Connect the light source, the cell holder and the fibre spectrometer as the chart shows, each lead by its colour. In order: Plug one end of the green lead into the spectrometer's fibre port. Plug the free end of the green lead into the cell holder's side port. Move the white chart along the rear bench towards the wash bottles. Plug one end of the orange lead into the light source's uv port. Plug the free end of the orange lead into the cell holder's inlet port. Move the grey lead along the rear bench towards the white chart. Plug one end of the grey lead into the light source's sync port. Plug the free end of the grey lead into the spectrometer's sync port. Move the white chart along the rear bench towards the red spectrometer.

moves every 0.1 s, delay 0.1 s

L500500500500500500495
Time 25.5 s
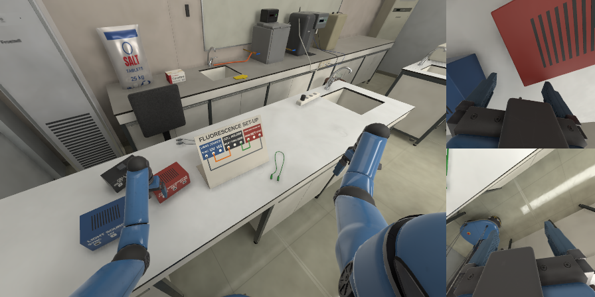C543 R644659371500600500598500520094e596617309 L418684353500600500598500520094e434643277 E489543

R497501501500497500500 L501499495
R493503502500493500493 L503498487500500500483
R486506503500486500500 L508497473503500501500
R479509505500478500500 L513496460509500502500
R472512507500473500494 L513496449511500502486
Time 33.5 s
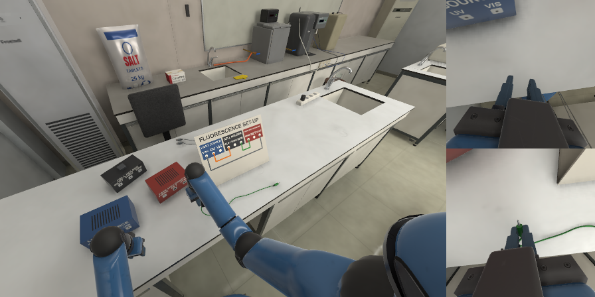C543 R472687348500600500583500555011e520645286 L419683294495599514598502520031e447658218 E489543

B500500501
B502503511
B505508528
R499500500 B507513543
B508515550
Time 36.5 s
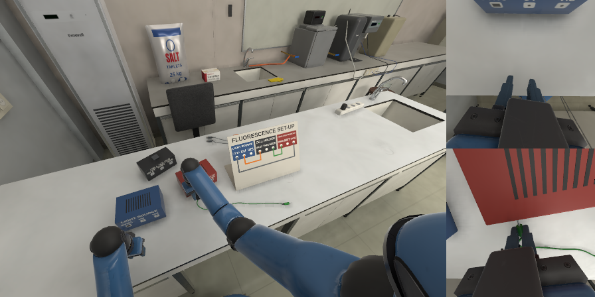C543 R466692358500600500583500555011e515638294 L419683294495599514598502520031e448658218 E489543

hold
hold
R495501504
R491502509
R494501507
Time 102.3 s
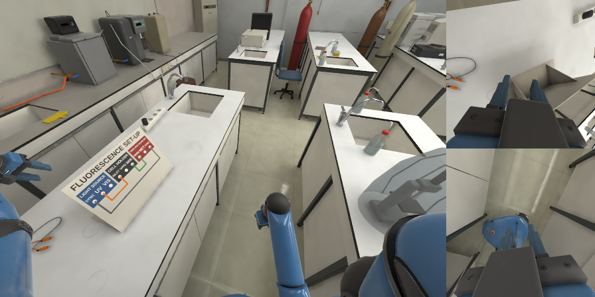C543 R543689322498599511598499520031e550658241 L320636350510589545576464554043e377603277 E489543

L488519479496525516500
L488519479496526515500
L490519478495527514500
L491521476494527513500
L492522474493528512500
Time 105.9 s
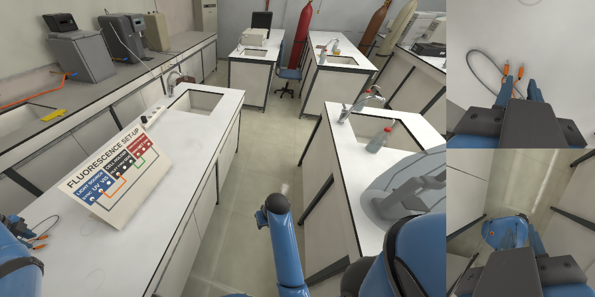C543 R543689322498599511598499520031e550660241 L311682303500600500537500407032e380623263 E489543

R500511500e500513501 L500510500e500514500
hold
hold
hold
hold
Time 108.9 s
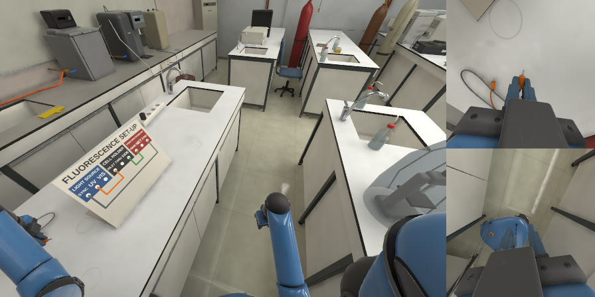C543 R543689322498599511598499520031e550658241 L336672299490599507537510408011e403644254 E489543

L549498493506500507500
L549500492505500505500
L549501493505500504500
L550502495504501502500
L550503496504501501500
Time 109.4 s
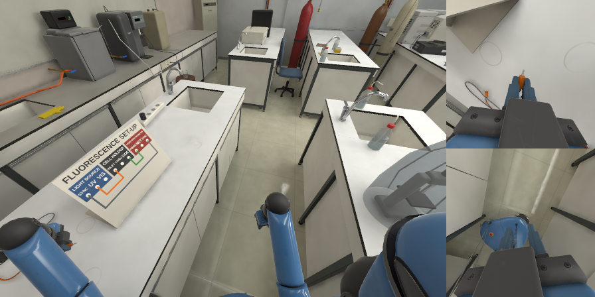C543 R543689322498599511598499520031e550659241 L363672296480596517535523409010e427656241 E489543

L549504497503500500500
L548504499503500498500
L547504501502501497500
L549505503501501496500
L551505504501501495500
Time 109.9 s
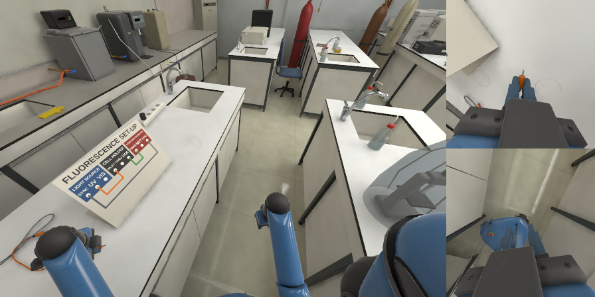C543 R543689322498599511598499520031e550659241 L390674296482596521535526410010e442659229 E489543

L551506505502500495500
L550507506501500495500
L547506510501500495500
L544505516501499494500
L542504522500498494500
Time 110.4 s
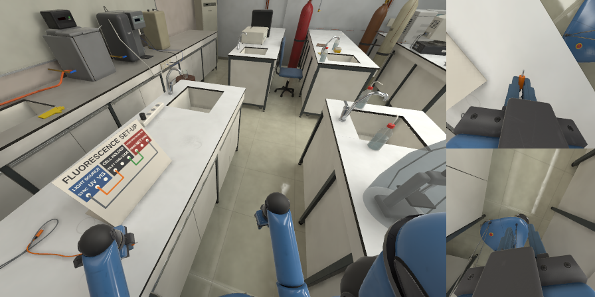C543 R543689322498599511598499520031e550659241 L416677300491597523538525411010e446659221 E489543

R500500500 L540503527500497494500
L539503528500497494500
L537503526500497495500
L530502520500498497500
L521501513500499498500
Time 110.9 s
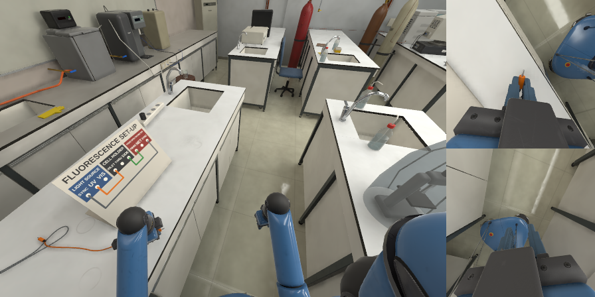C543 R543689322498599511598499520031e550658241 L436678313497597522544521413010e444659230 E489543

L510500507500499498500
hold
hold
L500500500
hold
R500499500
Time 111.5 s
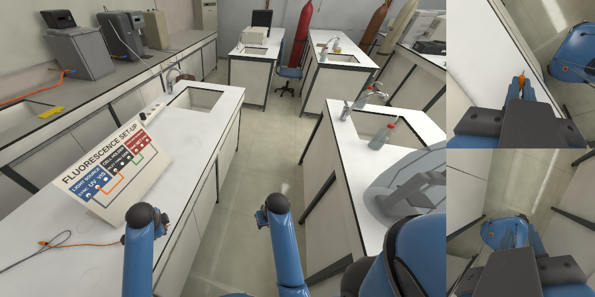C543 R543689322498599511598499520031e550658241 L439678315499598522545520413010e444659232 E489543

R500495500e500496500 L500495500e500496499
R500488500e500488500 L500487500e500488499
R500480500e500481500 L500480500e500481500
R500476500e500479501 L500476500e500479501
R500475500e500479501 L500475500e500479501
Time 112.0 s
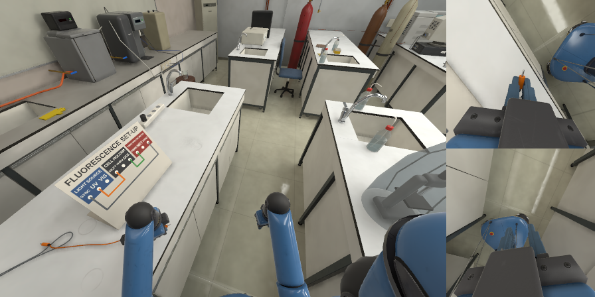C543 R543688322498599511598499520031e550657241 L439678315499598522545520413010e444657232 E489543

R500478500e500479500 L500478500e500479500
R500484500e500479498 L500484500e500479497
Re500488498 L500493500e500488496
hold
hold
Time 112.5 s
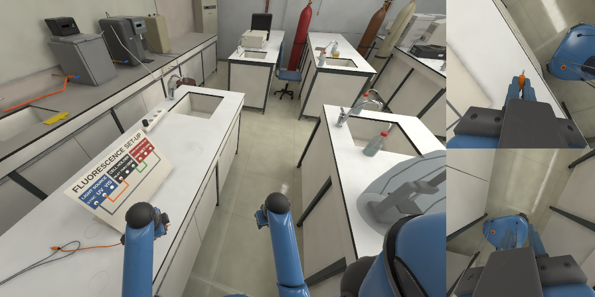C543 R543689322498599511598499520031e550659241 L439679315499598522545520413010e444659231 E489543

hold
hold
hold
hold
hold
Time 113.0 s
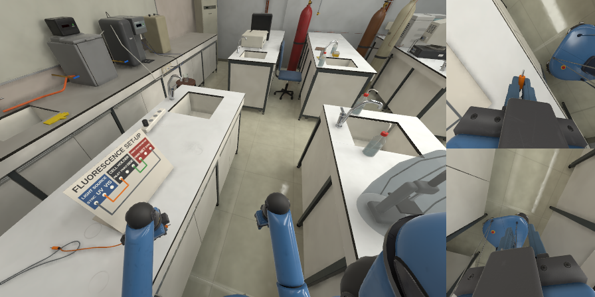C543 R543689322498599511598499520031e550658241 L439678315499598522545520413010e444659231 E489543

B497502503
B492506508
B486512514
B479517521
R498497496 B473522527
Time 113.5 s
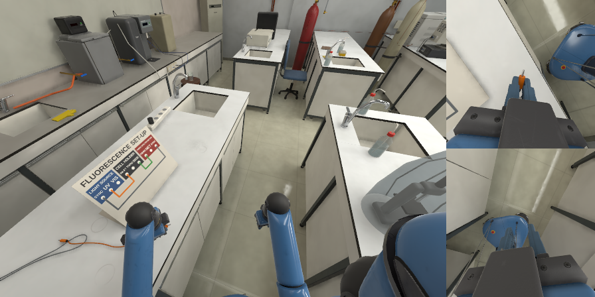C544 R543689321498599510598500520031e549658240 L438679314498598522545520413010e443659230 E489543

B468525531
B464528535
B461529538
B459531540
B459531541
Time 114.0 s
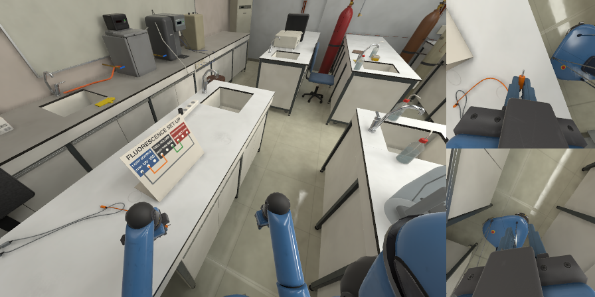C543 R543689322498599511598499520031e550658241 L439678315499598522545520413010e444659231 E489543

B459531540
B461529538
B464528535
B469525532
B474521527
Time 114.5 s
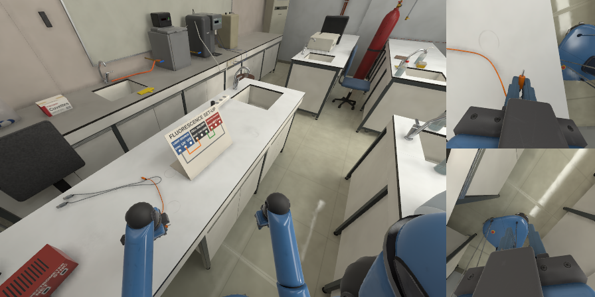C543 R544688322499599511598499520031e551659242 L439678315499597522545520413010e444659232 E489543

B479516521
L502500502 B485511515
B492507509
hold
hold
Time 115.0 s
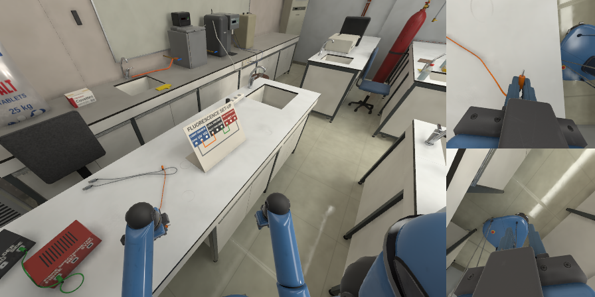C543 R544688322499599511598499520031e551659242 L439678315499597522545521413010e444659233 E489543

hold
hold
hold
hold
E506502
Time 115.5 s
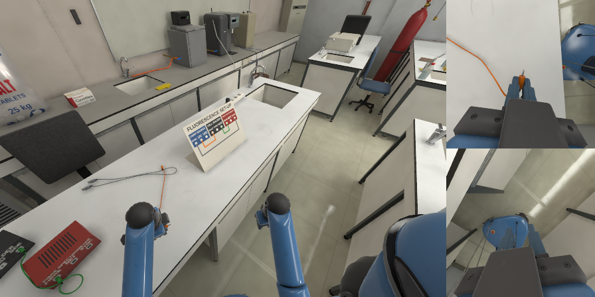C543 R543689322498599511598499520031e550658241 L439678315499598522545520413011e444659232 E489543

E527507
E559516
E593525
E618532
E632535
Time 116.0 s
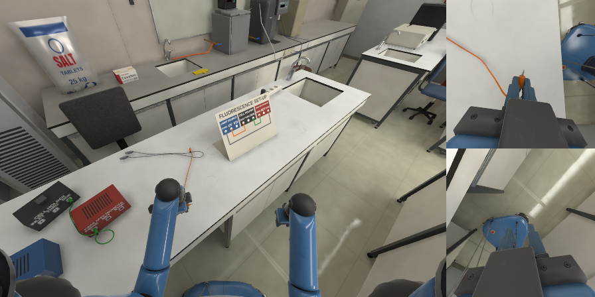C549 R573686302502599511599499486031e553656224 L473676331506598521513520403011e449656251 E508549

E630535
E613530
E584522
hold
hold
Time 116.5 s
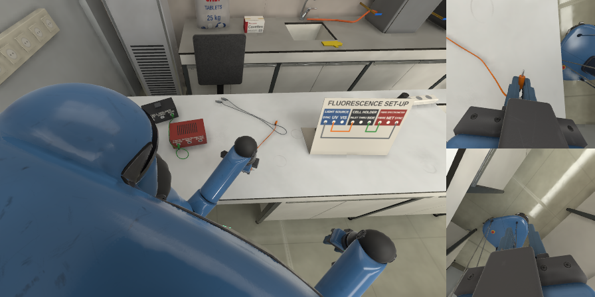C557 R603683253508599508576499435031e543653198 L533673331517598515459520411011e470653276 E541557

hold
hold
hold
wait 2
L492501505500497500500
L481502511499493501500
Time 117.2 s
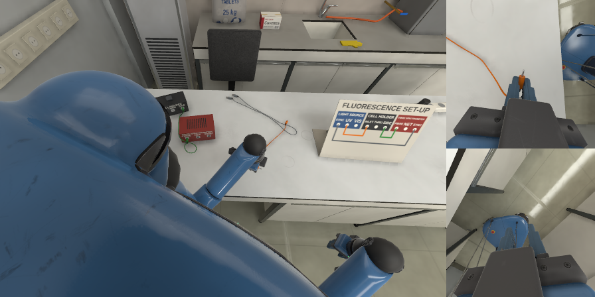C558 R603683251508599508575499433031e542653197 L534673331517598514459520411011e471653277 E542558

L467503520499487501500
L455504527499482501500
L447505527499479501500
L444505523499477502500
L441506518499477502500
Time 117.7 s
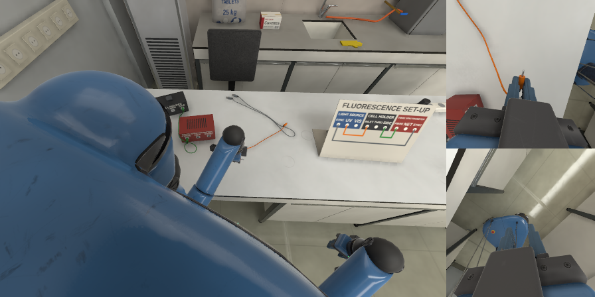C558 R603683251508599508575499433031e542653197 L510675344510598516490517402011e467653273 E542558

L439507514498477502500
L436507508498477502500
L435506503498477502500
L434506500498477502500
L435506498497477501500
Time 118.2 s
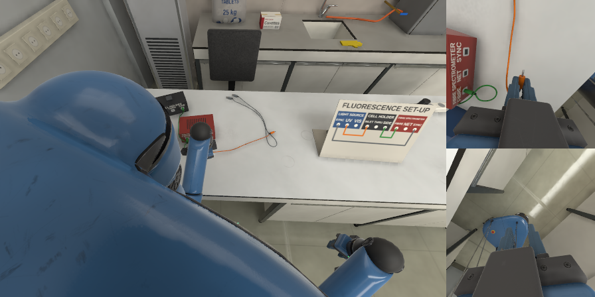C558 R603683251508599508575499433031e542653197 L475679348502599514532513406011e467653267 E542558

L437505493498477501500
L440503489498477501500
L441503485498477501500
L440505483497477501500
L440507481497478501500
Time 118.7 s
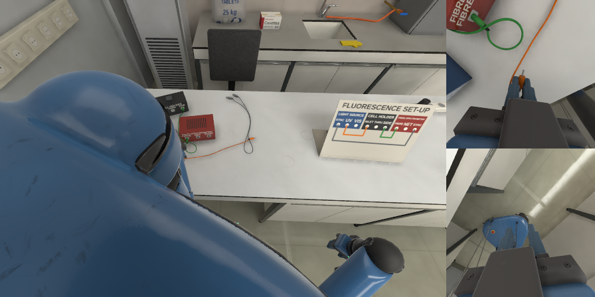C558 R603683251508599508575499433031e542653197 L442682342498599510569509428011e470653267 E542558

L439508482497478500500
L441508492498477500500
L444508504498477500500
L445506517497477499500
L446504527497477498500
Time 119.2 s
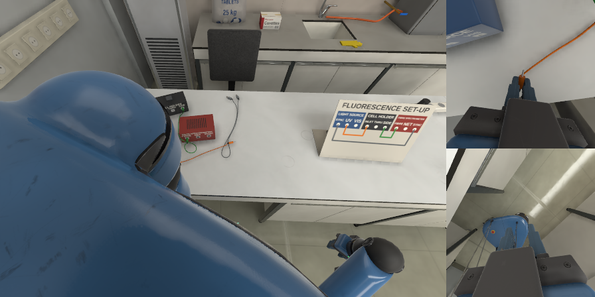C558 R603683251508599508575500433031e542653197 L410686341497600504593504463011e461653281 E542558

L449504530497478498500
L454506529498480498500
L466506522499485499500
L479505513500491500500
L490502507500496500500
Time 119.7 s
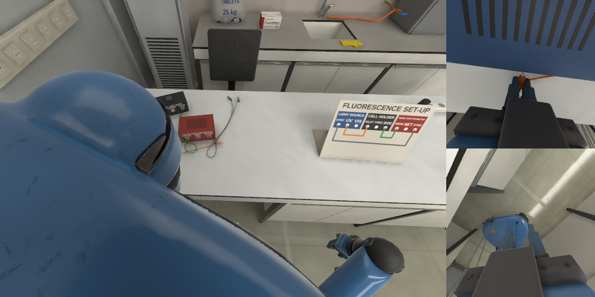C558 R603683251508599508575499433031e543653197 L389690353500600500600500494011e445647297 E542558

hold
hold
hold
hold
L501501502
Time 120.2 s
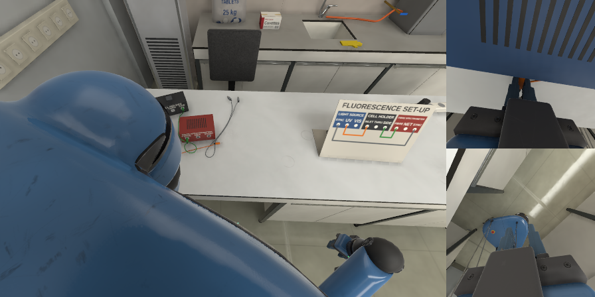C558 R603683251508599508575499433031e542653197 L388689354500600500600500495011e443646298 E542558

L503501503
L503500504
L501499505501501500500
L500499505
L500500504500500500500
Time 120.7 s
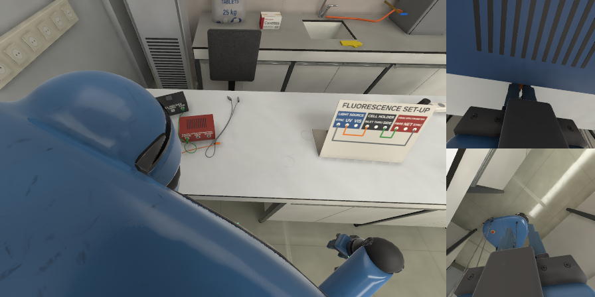C558 R603683251508599508575499433031e542653197 L389690356500600500600500494011e443646299 E542558

L500500505
L501499506
L501499506
L500499507
L500499507
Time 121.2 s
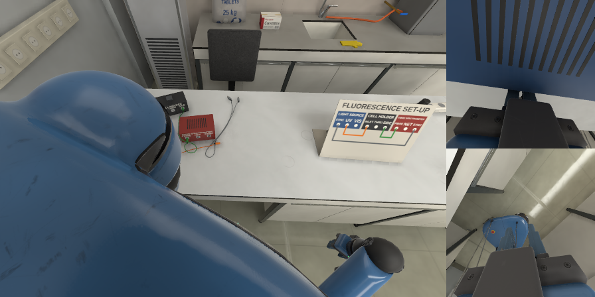C558 R603683251508599508575499433031e542653197 L390690359501600500600499494011e443645301 E542558

L499499507
L499500508
L499501509
L500501510
L500501510
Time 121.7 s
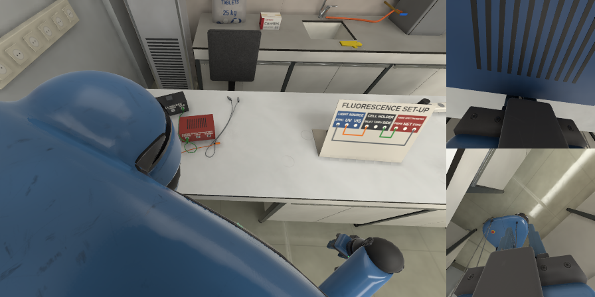C557 R603683251508599508575500433031e542653198 L390690361501600499600499494011e442644304 E542558

L499501502500500500500
L499501501501500500500
hold
hold
hold
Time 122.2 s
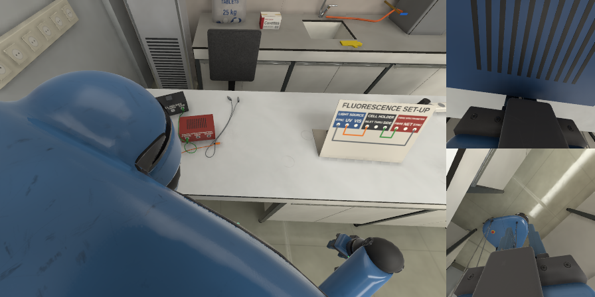C558 R603683251508599508575499433031e542653197 L390690360501600499600499495011e442645302 E542558

hold
L500500501500500500500
hold
hold
hold
